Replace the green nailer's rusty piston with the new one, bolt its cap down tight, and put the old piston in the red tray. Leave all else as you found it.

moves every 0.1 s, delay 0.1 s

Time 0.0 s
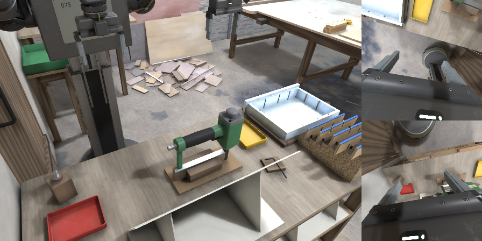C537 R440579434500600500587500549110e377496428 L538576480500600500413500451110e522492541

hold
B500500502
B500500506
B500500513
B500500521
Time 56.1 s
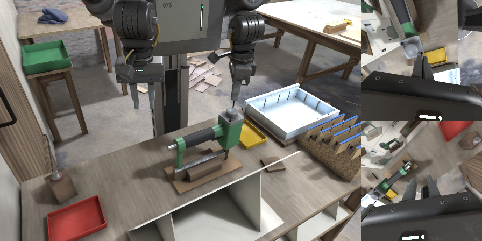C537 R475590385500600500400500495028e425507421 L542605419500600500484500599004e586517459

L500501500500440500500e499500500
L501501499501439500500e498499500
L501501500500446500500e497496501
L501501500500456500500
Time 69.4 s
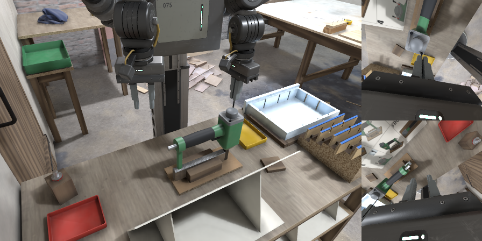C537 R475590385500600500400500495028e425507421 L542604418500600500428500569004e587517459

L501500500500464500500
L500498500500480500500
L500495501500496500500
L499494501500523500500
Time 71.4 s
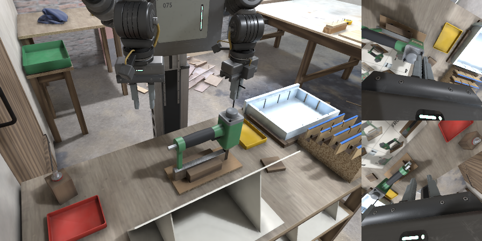C537 R475590386500600500400500495028e425507421 L542604419500600500581500559004e581509462

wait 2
L500501500500476500500e502503499
L500501500500451500500
L500501499500437500500
L501501499500436501500e508512495
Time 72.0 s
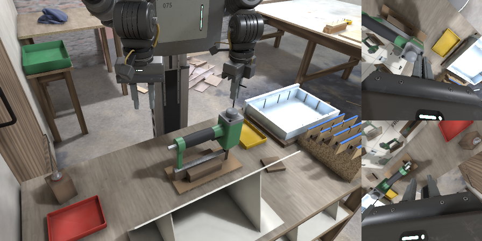C537 R475590386500600500400500495028e425507422 L542604419500600500550500587004e583511461

L501501499500436501500
L501500500500440500500
L501500500500461500500
L501500500500483500500
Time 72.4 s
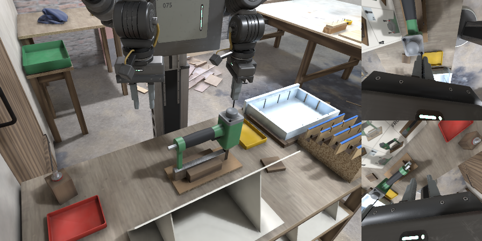C537 R475590385500600500400500495028e425507422 L542604419500600500469500595004e586516460

hold
hold
L500497500500506499500
L500493500500515500500
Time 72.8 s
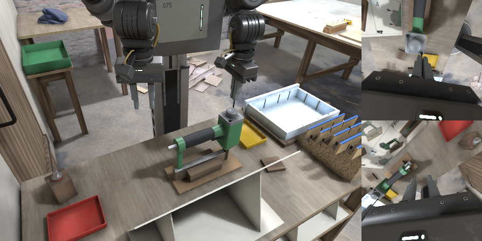C537 R475590385500600500400500495028e425507422 L542604419499600500463500593004e586516460

L500489501500529500500
L500486501500543500500e493482508
L500486499500552500500e489479509
L500488497500555500500
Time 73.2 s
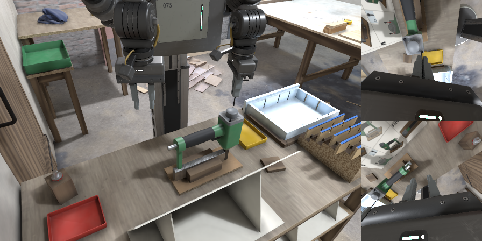C537 R475590385500600500400500495028e425507421 L542600419500600500508500600004e583509463

L498493495500555500500
L497496493500556500500
L498499491500556500500
L497500489499556500500e482491502
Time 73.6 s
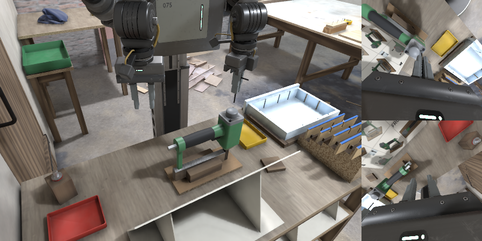C537 R475590385500600500400500495028e425507421 L542597416500600501576500565004e578505464

L497500490499557500500e481491502
L497499490499557500500
L496500490500556500500e488500498
L496500489500556500500e491505495
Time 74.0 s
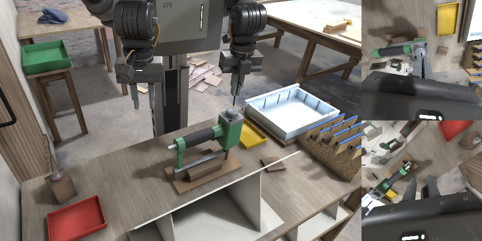C537 R475590386500600500400500495028e425507421 L540597412500600500600500491004e571503464

L497501489500556500500e493507494
L497500489500556500500e494507494
L497500490500557500500e493507494
L496500490500556500500e492507495
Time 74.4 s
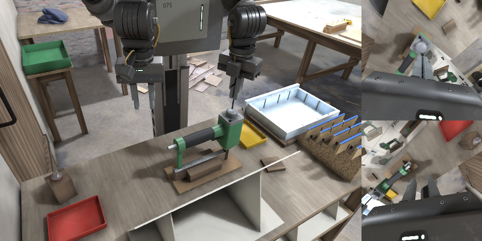C537 R475590385500600500400500495028e425507421 L539597408500600500564500423004e568505462

L497501490500557500500e493507495
L498503491500556500500e495507495
L499506494500556500500e498507495
L500509497500553500500e497505497
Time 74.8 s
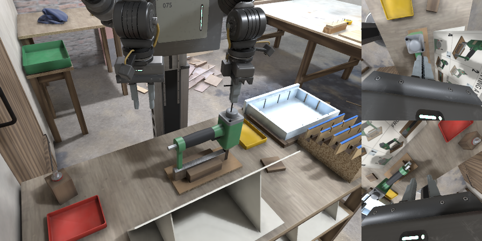C537 R475590385500600500400500495028e425507421 L538598404500600500491500400004e566508460

L500508498500544500500e496501499
L499506500500532500500
L499503500500517500500
hold
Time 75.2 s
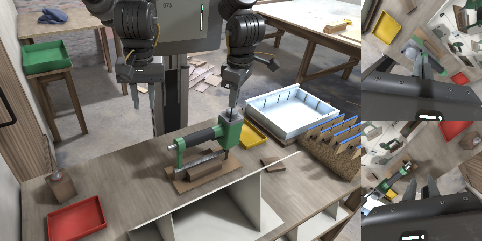C537 R475590385500600500400500495028e425507421 L538601403500600500440500420004e565508460

hold
hold
L501502501500485500500
L500505502500469500500
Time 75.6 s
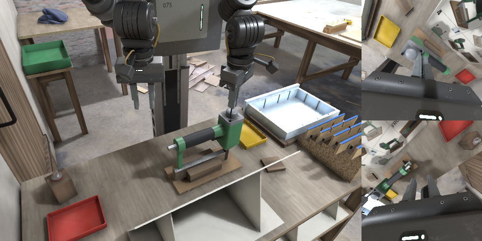C537 R475590385500600500400500495028e425507421 L538601403500600500439500421004e565509459

L500506502500461500500
L500507501500464500500
L500505500499477500500
L500504500
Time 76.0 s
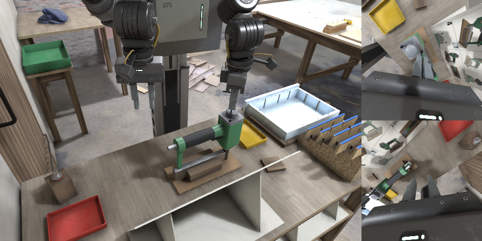C537 R475590385500600500400500495028e425507421 L538604404500600500484500401004e568513457

L500503501500498500500
L500504501
hold
hold
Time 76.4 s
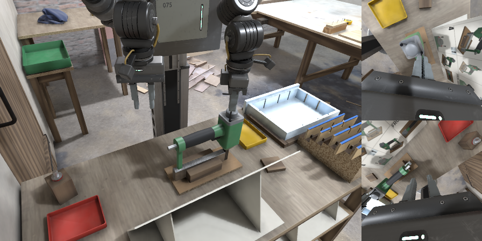C537 R475590386500600500400500495028e425507421 L538604404500600499489500401004e568513457

hold
L500503501
L500502501
L501502500
L502502500
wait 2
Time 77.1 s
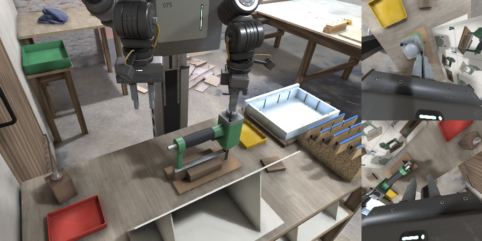C537 R475590386500600500400500495028e425507421 L538604404500600500489500401004e569513457

L501503501
L501503501
hold
hold
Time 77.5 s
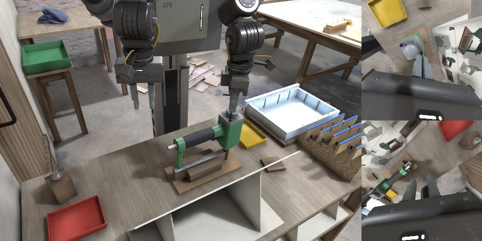C537 R475590385500600500400500495028e425507421 L538605404500600500489500401004e569514457

hold
L500502501501478500500
L499501501500455500500
L499501501500442500500
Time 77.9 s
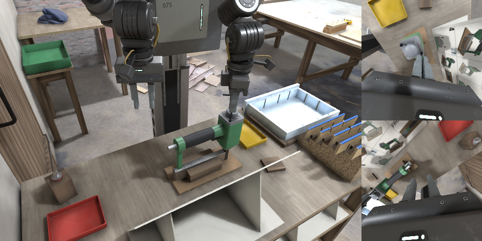C537 R475590385500600500400500495028e425507421 L538605404500600500508500400004e570515456

L499501501500441500500
L499501501500442500500
L499501501500441501500
L499501501500441501500e504507498
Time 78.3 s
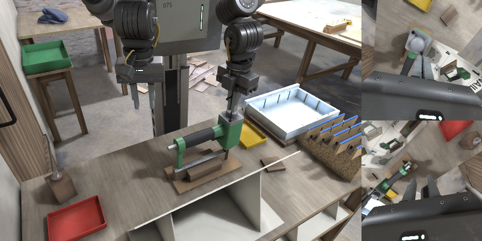C537 R475590385500600500400500495028e425507421 L538605404501600500578499437004e572521454

L499501501500441501500e500500500
L499500501500441500500e498499500
L499500500501441500500e498501499
L499500500501441500500e498501499
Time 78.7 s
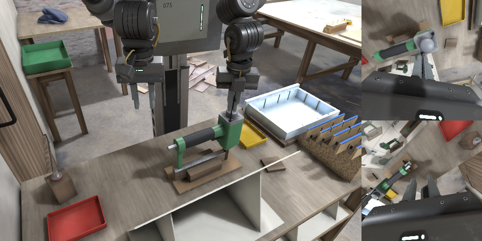C537 R475590385500600500400500495028e425507422 L538605404500600499599500514004e573521454

L499500500500442500500e499500500
L499500500500442500500e500500500
L500500500500441500500e500500500
L500500500500441500500e501503499
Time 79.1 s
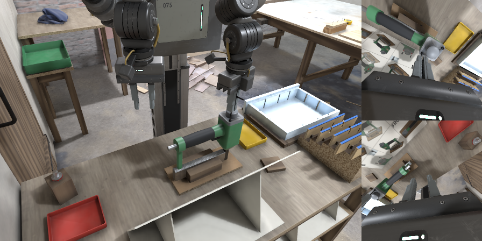C537 R475590385500600500400500495028e425507421 L537605404500600500557500582004e572521454

L500500500500441500500e500501500
L500500500500442501500e500498501
L500501500500442500500e500500500
L500501500500441500500e500501500
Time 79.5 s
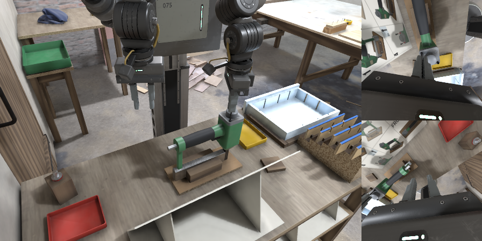C537 R475590385500600500400500495028e425507421 L537605404500600499479500598004e572521454

L500501500501442500500e499500500
L500501500501441500500e500501500
L500501500500443500500e500500500
L501501501500453500500
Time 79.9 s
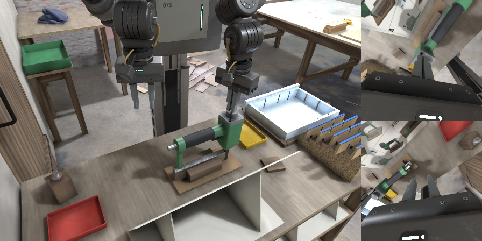C537 R475590385500600500400500495028e425507421 L537605403500600500414500551004e572521454

L501500501500466501500
L501497501501481501500
L500495501501496500500
L500494501500523500500e495489504
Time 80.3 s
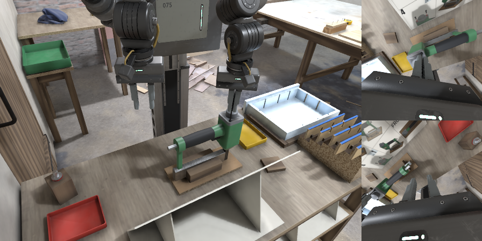C537 R475590385500600500400500495028e425507421 L538605403500600500401500512004e573522453

L499495502499547500500e494484506
L499498501500561500500e495487506
L499500500500563500500
L500501499500563500500
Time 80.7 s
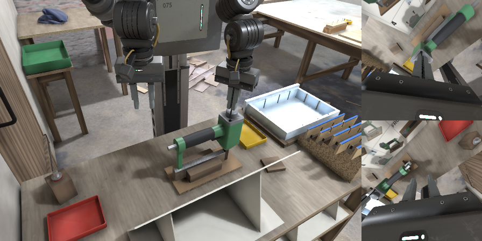C537 R475590386500600500400500495028e425507421 L537603404500600500421500561004e571518455

L500500500500563500500
L500500502500563500500
L500499502499563500500
L500499502499563500500e497492504
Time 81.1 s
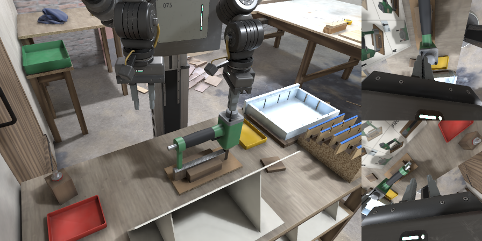C537 R475590385500600500400500495028e425507421 L537604404500600500497500600004e568513457

L501499501500563500500e499497502
L501500501500563500500e500500500
L500500500500564500500e500500500
L500499500500563500500e500500500
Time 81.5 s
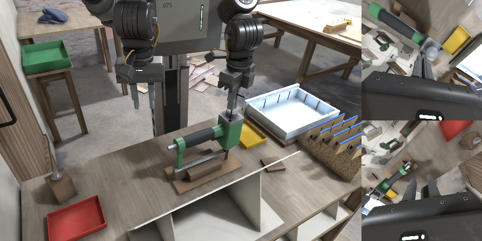C537 R475590385500600500400500495028e425507422 L538603404500600500582500557004e568511458

L500500500500564500500e500501499
L501500500500564500500e501501499
L501500500500563500500e501500500
L502500500500564500500e500499500
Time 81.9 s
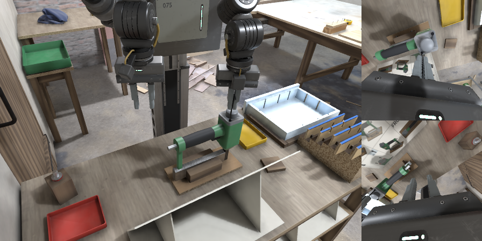C537 R475590385500600500400500495028e425507421 L538603404500600500596500472004e568512458

L501500500500564500500e500500500
L501500500500564500500e500500500
L500500499500563500500e499501500
L500500499500563500500e500501500
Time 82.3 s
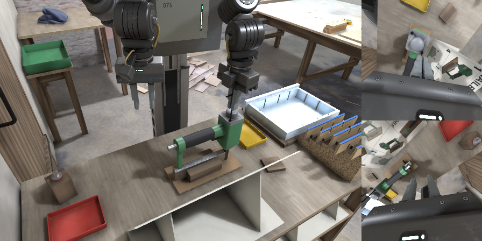C537 R475590385500600500400500495028e425507421 L538604404500600500538500408004e567511458

L500500499500563500500e500500500
L500500500500564500500
L500500500500559500500e493493503
L500500500500540500500
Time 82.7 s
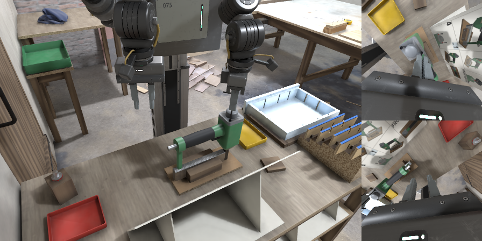C537 R475590385500600500400500495028e425507421 L538604404500600500453500412004e566510459

L499502500
L500504501
L501505501500500500500
hold
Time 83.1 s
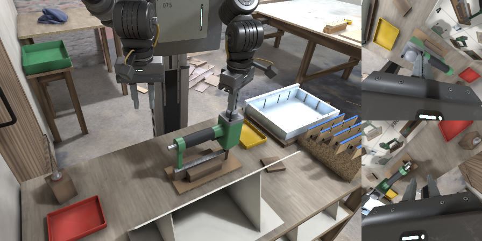C537 R475590385500600500400500495028e425507421 L538604404500600500433500425004e566510459

hold
L501502500
L500501500
hold
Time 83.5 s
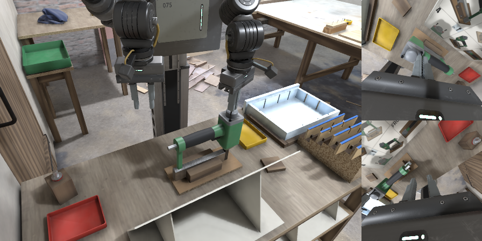C537 R475590385500600500400500495028e425507421 L538604404500600500433500426004e566510459

L499501499
hold
hold
L500503500
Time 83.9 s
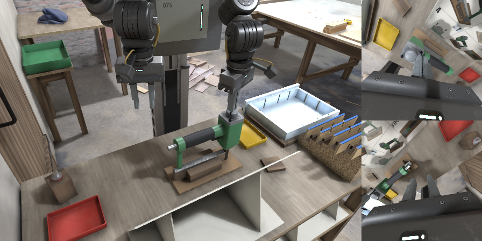C537 R475590386500600500400500495028e425507421 L538604403500600500433500425004e565510459

hold
L501504500
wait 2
L501502500
L501501500
hold
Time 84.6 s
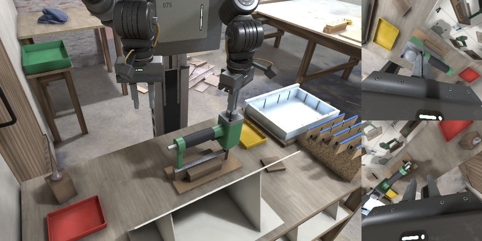C537 R475590386500600500400500495028e425507421 L538604403500600500433500426004e565510459

L502501500
hold
L502502500
L500502500
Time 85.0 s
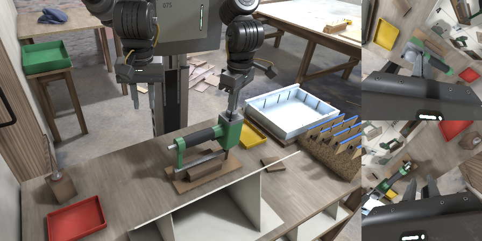C537 R475590385500600500400500495028e425507421 L538604403500600500433500426004e566510459

L500502500
hold
L500501500
hold
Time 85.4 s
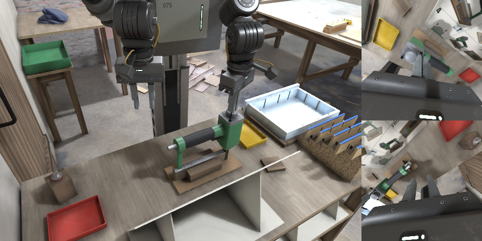C537 R475590386500600500400500495028e425507421 L538605403500600500433500425004e566510459

hold
L500501501500477500500
L500501501500453500500
L500501501500441500500
L500501501500440500500
